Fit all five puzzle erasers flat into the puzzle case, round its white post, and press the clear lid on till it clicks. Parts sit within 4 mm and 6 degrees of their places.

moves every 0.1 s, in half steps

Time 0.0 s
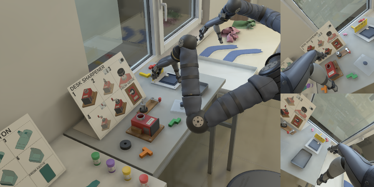C534 R591671622500600500417500556096t515488623i521606624m504606625r487607622l472604602e669654657 L526675538500600500583500444096t515512623i521394624m504394625r487393622l472396602e549686471

hold
B505500504
B517500513
B533501525
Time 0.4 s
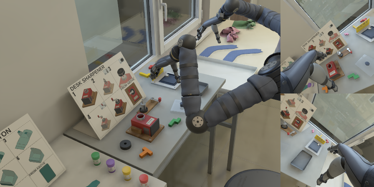C534 R586670623499600500416499554096t515488623i521606624m504606625r487607622l472604602e664654659 L523674537499600500584501446096t515512623i521394624m504394625r487393622l472396602e548686471

L488506503 B545501534
R484506503 B551502537
B551502538
B544501533
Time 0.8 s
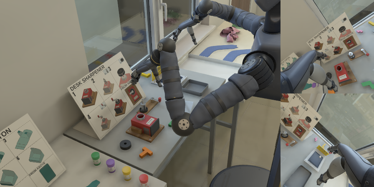C534 R553671624500600500410501544096t515488623i521606624m504606625r487607622l472604602e630654668 L501676532500600500590499456096t515512623i521394624m504394625r487393622l472396602e536686468

B532501523
B516500512
R510496499
hold
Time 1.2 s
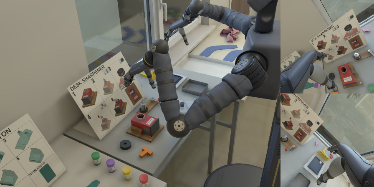C534 R546671624500600500409500541096t515488623i521606624m504606625r487607622l472604602e616654671 L496675530500600500591500459096t515512623i521394624m504394625r487393622l472396602e531686467

L508496501
hold
L494504500
hold
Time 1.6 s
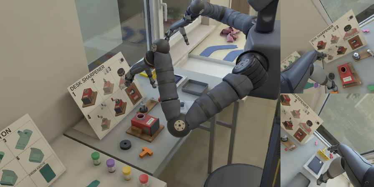C534 R546671624500600500409500541096t515488623i521606624m504606625r487607622l472604602e617654671 L496675530500600500591500459096t515512623i521394624m504394625r487393622l472396602e531686467

hold
hold
hold
hold
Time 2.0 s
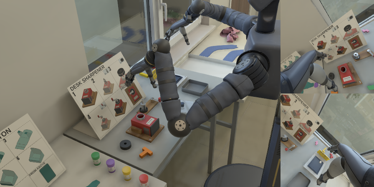C534 R546671624500600500409500541096t515488623i521606624m504606625r487607622l472604602e617654671 L496675530500600500591500459096t515512623i521394624m504394625r487393622l472396602e531686467

Rm500497500
Ri498500500m500480498r500487501l500497502
Ri496500500m500453483r500460494l502476507
Ri495500500m502445459r502440468l506444494
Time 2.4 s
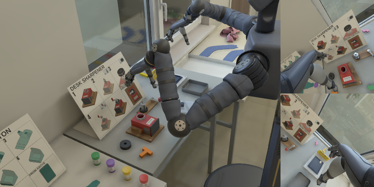C534 R546671624500600500409500541084t515488623i518605624m504568615r487575619l473587609e616654671 L496675530500600500591500459096t515512623i521394624m504394625r487393622l472396602e531686467

Rm503463455r503451451l507440465
Ri498500500m502487469r502478455l504465454
Rr501496477l501493469
hold
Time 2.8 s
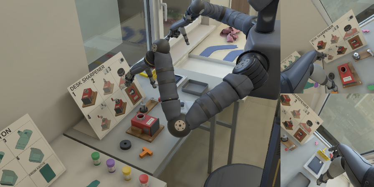C534 R546671624500600500409500541072t515488623i515605624m506544575r490540568l478539564e616654671 L496675530500600500591500459096t515512623i521394624m504394625r487393622l472396602e531686467

Rt500501500i500498500r500500497l501501495
R497506508t500510501i500490501
R490516523t500514501i500487501
R479532544t500515501i500486501l500500499
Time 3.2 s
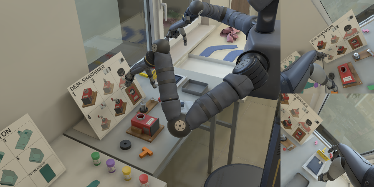C534 R544673627500600500409500541054t515500624i515593625m506544575r490540566l479539560e618655672 L496675530500600500591500459096t515512623i521394624m504394625r487393622l472396602e531686467

R467550563500502500500t500506500i500493500
R460562573500502502500t500502500i500498500
R456566580t500510500i500490500m500500498r500501499l500500499
R456568580500502502500t500502500i500497500m500500499r500501500
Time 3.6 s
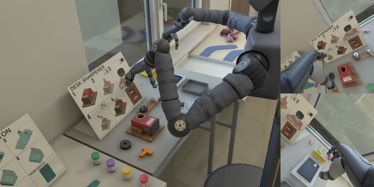C534 R536687644500600500409500542040t515508624i515583625m506544573r490540565l478539559e624661673 L496675530500600500591500459096t515512623i521394624m504394625r487393622l472396602e531686467

R456568580t500501500i500501500
R456566582m500500501r500500501l501500500
R459564584502502502500e504518498
R459564584e496512496
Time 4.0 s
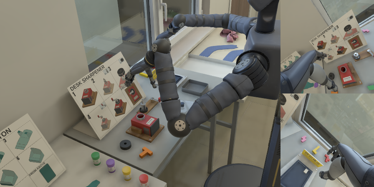C534 R526702662500600500410500543043t515507624i515587625m506544574r490540566l479539559e626666673 L496675530500600500591500459096t515512623i521394624m504394625r487393622l472396602e531686467

R454562580
R454564578500502502500
R458564580
R462562575502502504500
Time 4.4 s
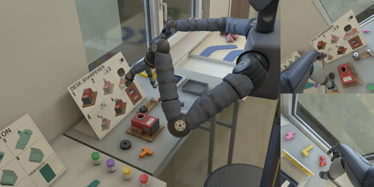C534 R517716680500600500410500544043t515507624i515587625m506544574r490540566l479539559e621670670 L496675530500600500591500459096t515512623i521394624m504394625r487393622l472396602e531686467

R463562567
R470558551
R480550530
R489538513
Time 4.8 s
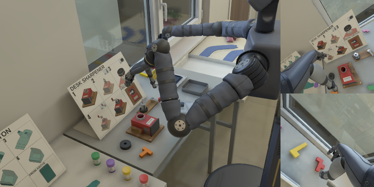C534 R512728690499600501410499545043t515507624i515587625m506544574r490540566l479539559e614675666 L496675530500600500591500459096t515512623i521394624m504394625r487393622l472396602e531686467

R496524504
R498512500
hold
hold
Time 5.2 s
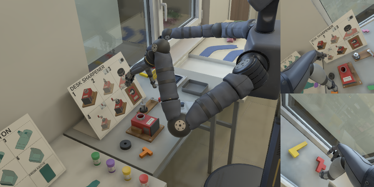C534 R512731690498600501410498545043t515507624i515587625m506544574r490540566l479539559e613676665 L496675530500600500591500459096t515512623i521394624m504394625r487393622l472396602e531686467

R502514498500502500500
R504528498
R506538496500502500500
R504540498
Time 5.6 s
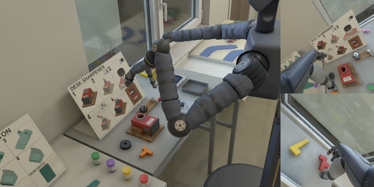C534 R512737690499600501411498546043t515507624i515587625m506544574r490540566l479539559e613678665 L496675530500600500591500459096t515512623i521394624m504394625r487393622l472396602e531686467

R502534498
R500520498
R500508498
hold
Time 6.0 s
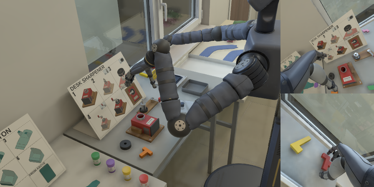C534 R512741690498600501411498546043t515507624i515587625m506544574r490540566l479539559e613681663 L496675530500600500591500459096t515512623i521394624m504394625r487393622l472396602e531686467

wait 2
Rt500505500i500495500
hold
Ri500495500
R500500500t500504500i500495500
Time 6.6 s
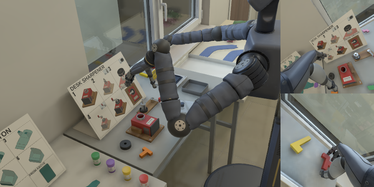C534 R512741690498600501411498546037t515511624i515582625m506544574r490540566l479539559e613681663 L496675530500600500591500459096t515512623i521394624m504394625r487393622l472396602e531686467

Ri500495500
Rt500503500i500495500
Rt500499500i500499500
Rt500505500i500495500m500500499r500500499
Rt501510499i501490499m500500497r500500497l500500497
Rt501513498i501488498
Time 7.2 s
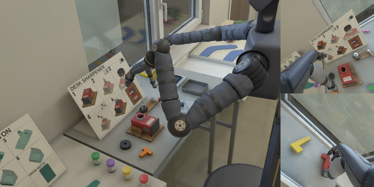C534 R512741690498600501411498546032t515514625i515578626m506544573r490540565l479539559e613681663 L496675530500600500591500459096t515512623i521394624m504394625r487393622l472396602e531686467

R502492500i501488498m500500497r500500497
R502476500t501514498i501486498m500500497r500500497l501501498
R502446496m500500497l501501498e509472515
R503414490m500500497r500500497l501501498
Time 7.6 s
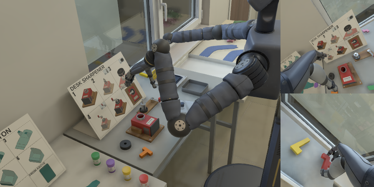C534 R513736689498600501411498546031t515514624i515577625m506544569r490540561l479540555e614678665 L496675530500600500591500459096t515512623i521394624m504394625r487393622l472396602e531686467

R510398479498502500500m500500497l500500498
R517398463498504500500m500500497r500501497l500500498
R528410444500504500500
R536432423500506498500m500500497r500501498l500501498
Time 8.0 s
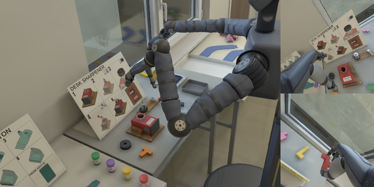C534 R516714681498600501412498548031t515514624i515577625m506544565r490541558l479540553e620671670 L496675530500600500591500459096t515512623i521394624m504394625r487393622l472396602e531686467

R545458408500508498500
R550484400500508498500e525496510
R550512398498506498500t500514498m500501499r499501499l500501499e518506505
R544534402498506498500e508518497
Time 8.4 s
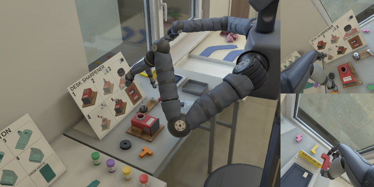C534 R527709660498600501415498553031t515514624i515577625m506544563r490542557l478541551e625670672 L496675530500600500591500459096t515512623i521394624m504394625r487393622l472396602e531686467

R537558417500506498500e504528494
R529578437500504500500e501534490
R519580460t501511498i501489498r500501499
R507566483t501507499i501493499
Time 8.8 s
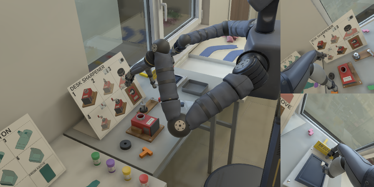C534 R533724646498600501417498556011t515528622i516563623m506545563r490542556l478542551e626677670 L496675530500600500591500459096t515512623i521394624m504394625r487393622l472396602e531686467

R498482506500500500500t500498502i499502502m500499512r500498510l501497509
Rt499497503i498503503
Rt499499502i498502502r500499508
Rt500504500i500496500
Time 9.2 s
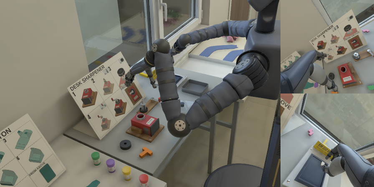C534 R533722646498600502417497556011t515528624i515564626m506544574r490540566l479539559e626676670 L496675530500600500591500459096t515512623i521394624m504394625r487393622l472396602e531686467

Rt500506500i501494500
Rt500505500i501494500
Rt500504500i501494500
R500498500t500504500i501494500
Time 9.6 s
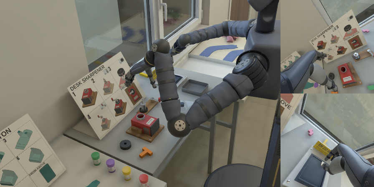C534 R533722646498600501417498556002t515534624i516557626m506544574r490540566l479539560e626676670 L496675530500600500591500459096t515512623i521394624m504394625r487393622l472396602e531686467

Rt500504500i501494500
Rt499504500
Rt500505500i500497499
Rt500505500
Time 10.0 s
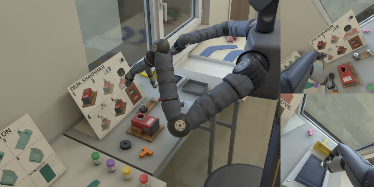C534 R532722646498600501417498556000t515538625i517552626m506544574r490540566l479539560e626676670 L496675530500600500591500459096t515512623i521394624m504394625r487393622l472396602e531686467

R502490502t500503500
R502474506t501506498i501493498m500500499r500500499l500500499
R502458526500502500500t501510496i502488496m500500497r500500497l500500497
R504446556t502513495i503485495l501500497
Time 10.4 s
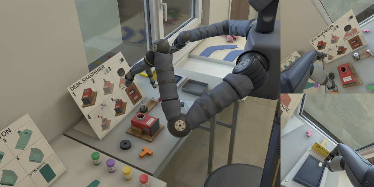C534 R533717649498600501417498556000t515540624i517551625m506544573r490540565l479539559e627674671 L496675530500600500591500459096t515512623i521394624m504394625r487393622l472396602e531686467

R507450584500504498500m500500497r500500497l501501497
R508466600498504498500t501511496i501489496m500500497r500500497l501501497e533468515
R511482607498504500500t500505499i497498499m500500497e535474513
R511494611500506500500m500500499r500501500l499500500e531482510
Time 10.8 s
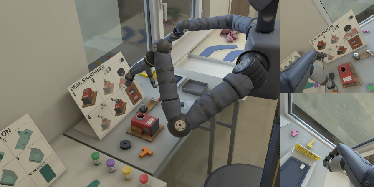C534 R535709670499600501419499559000t515539625i518549625m506544569r490540561l479540555e634668674 L496675530500600500591500459096t515512623i521394624m504394625r487393622l472396602e531686467

R511500611500506500500i499499500m500500501r500500502l500500502
R509500612500504500500t501504499i500501500m500499503r500500503l500499503
R511504611500504500500t501511497i501493498
R513508611500506500500t502516494i503485494m500500498r500501498l500501498
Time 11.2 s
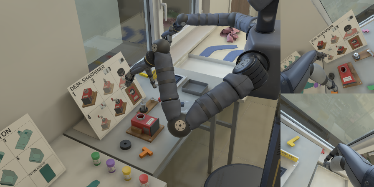C534 R537709695500600500421500561000t514541625i517552626m506543571r490540564l479539558e638666675 L496675530500600500591500459096t515512623i521394624m504394625r487393622l472396602e531686467

R510516600500506500500t502515495m500500497r500500497l501501497
R507526582m500500497r500500497
R504530554502502500500m500500497r500500497l500501498
R502526524m500500497l500500498
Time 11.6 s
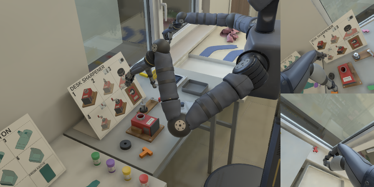C534 R540714713500600499423500564000t515543624i521551626m506543567r490541560l479540554e636667675 L496675530500600500591500459096t515512623i521394624m504394625r487393622l472396602e531686467

R500516506m500500497r500501497l500500498
R500506500m500500497l500501498
Rm500501498r500501498
Rl500501499
Rm500501499r499501499
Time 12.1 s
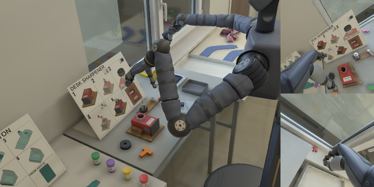C534 R539716714500600500423500564000t515543624i521551626m506544563r490542556l478542551e635668675 L496675530500600500591500459096t515512623i521394624m504394625r487393622l472396602e531686467

hold
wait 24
R502500502
R504500502 L500500498 B500500502
R506500504500502500500 L502500496 B500500504
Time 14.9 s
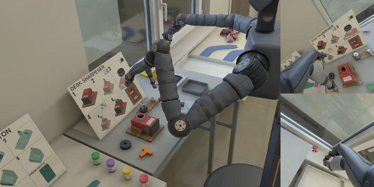C534 R540716714500600500423500564000t515543624i521551626m506545563r489543556l478542551e636668675 L496675529500600500591500459096t515512623i521394624m504394625r487393622l472396602e531686467

R506498504 L501500492500498500500 B500500506
R508498503 L501500490 B500500508
R510500505500502500500 L499500490500498500500 B500500510
R515500509 L499500492 B500500511
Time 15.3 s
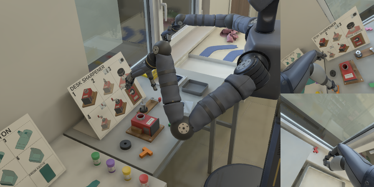C534 R537716713500600500422500563000t515543624i521551626m506545563r489543556l478542551e634668675 L497675524500600500593500463096t515512623i521394624m504394625r487393622l472396602e533686463

R521500512500504500500 L501500492500498500500 B500500512
R527500516500506500500 L502498494 B500500514
R531498518 L502498494 B500500516
R531498518500504498500 L501500492500498500500 B500500517
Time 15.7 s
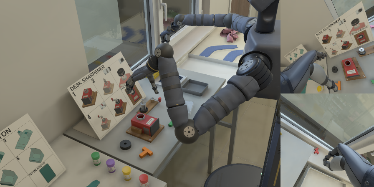C534 R535716712500600500421500562000t515543624i521551626m506545563r489543556l478542551e633667675 L498675516500600500595500468096t515512623i521394624m504394625r487393622l472396602e537686458

R536500521500506498500e527486506 B500500517
R540500523500508500500 L502500496 B500500518
R542500527500508500500 L502500496 B500500520
R544500525498506500500 L502500494 B500500521
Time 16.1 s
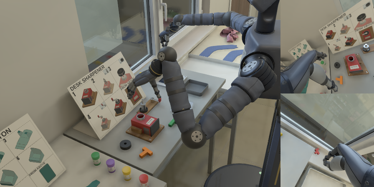C534 R534716711500600500421500562000t515543624i521551626m506545563r489543556l478542551e631664676 L500675506500600500597500474096t515512623i521394624m504394625r487393622l472396602e542686451

R546500526498508500500 L502500494500498500500 B500500522
R549500530500508500500 L502500496 B500500522
R551500530500508500500 L500498496 B500500523
R553498532500508500500 B500500523
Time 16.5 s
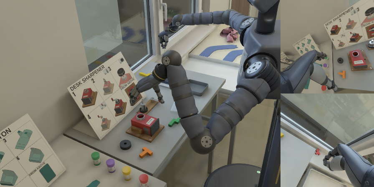C534 R533716710500600500421500561000t515543624i521551626m506545563r489543556l478542551e631662677 L502675495500600500598500482096t515512623i521394624m504394625r487393622l472396602e549686444

R553500532500508500500 L502500498 B500500524
R555500534500510500500 L502500498 B500500524
R555500534500510500500 B500500524
R557500534500508500500 B501500523
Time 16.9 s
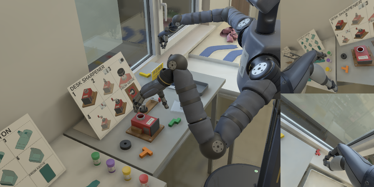C534 R532716709500600500421500561000t515543624i521551626m506545563r489543556l478542551e630658677 L506675485500600500599500489096t515512623i521394624m504394625r487393622l472396602e556686437

R557500536500508500500 B501500523
R555500536500510500500 B500500523
R555500532500510500500 B500500523
R555498532500508500500 B500500522
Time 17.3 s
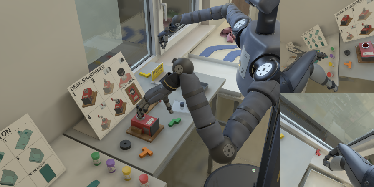C534 R532716709500600500421500561000t515543624i521551626m506545563r489543556l478542551e628652676 L510675476500600500600500496096t515512623i521394624m504394625r487393622l472396602e563686431

R555498532500508498500 L500500502 B500500521
R551500532500508498500 L498500504 B500500520
R551502532500508500500 L498500504 B500500520
R549500530500508500500 L498500502 B500500519
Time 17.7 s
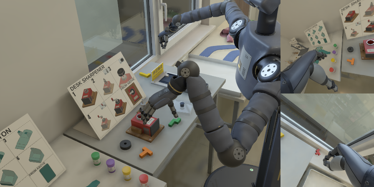C534 R532717710500600500420500561000t515543624i521551626m506545563r489543556l478542551e627646675 L513675468500600500600500503096t515512623i521394624m504394625r487393622l472396602e570686427

R546498528500508500500 L498500502500502500500 B500500517
R544500527500508500500 L496500504 B500500516
R542500525500508500500e526488498 L496500506 B500500515
R538500523498506500500 L498500506 B500500513
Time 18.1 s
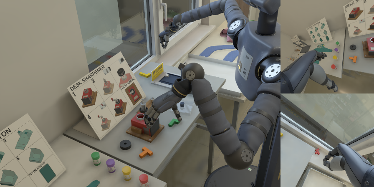C534 R534716710500600500421500562000t515543624i521551626m506545563r489543556l478542551e626642674 L516675463500600500600500507096t515512623i521394624m504394625r487393622l472396602e575686424

R534498521500506500500 L498500506500502500500 B500500511
R534500521500506500500 L496500506 B500500510
R527500516500504500500 L496500504 B500500509
R523500514500504500500 L496500504500502500500 B500500507
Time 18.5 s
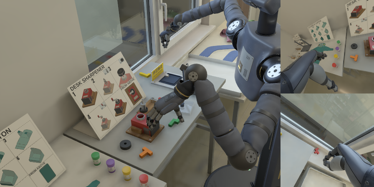C534 R535716711500600500422500562000t515543624i521551626m506545563r489543556l478542551e626639673 L518675461500600500600500508096t515512623i521394624m504394625r487393622l472396602e577686423

R519500513 L496500506 B500500505
R517500511500502500500 L497500508 B500500503
R515500509 L496500506
R512500505500502500500 L496500506500502500500
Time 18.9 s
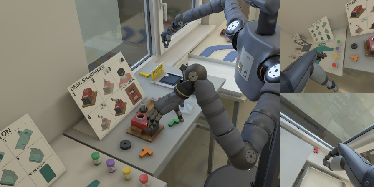C534 R537716713500600500422500563000t515543624i521551626m506545563r489543556l478542551e626638672 L517675461500600500600500508096t515512623i521394624m504394625r487393622l472396602e578686423

R508500503 L496500504
R504500504 L498500502
hold
hold
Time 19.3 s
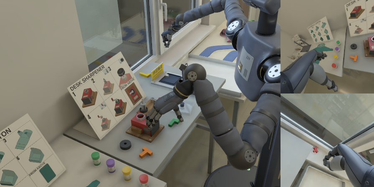C534 R538716713500600500422500563000t515543624i521551626m506545563r489543556l478542551e627637672 L517675462500600500600500508096t515512623i521394624m504394625r487393622l472396602e577686423

hold
hold
R492498505498504504500t501512495i498487494
R483498511495508510500t501503498i497495498m500500503r500500502l500499501
R473500516489512517500t501486501i497511501m500499506r500499504l501499502
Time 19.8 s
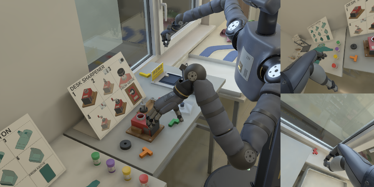C534 R536716715494600497425498566000t514541624i517551626m506545565r490542557l478541552e626638672 L517675462500600500600500507096t515512623i521394624m504394625r487393622l472396602e577686423

R468500521486514523500t501477501i497524501m500498508r500499506l501498507
R464500523486516525500t501477500m500499508
R464500523486516523500i499517499
R464502523484516523500i500507499r500500502l500500502
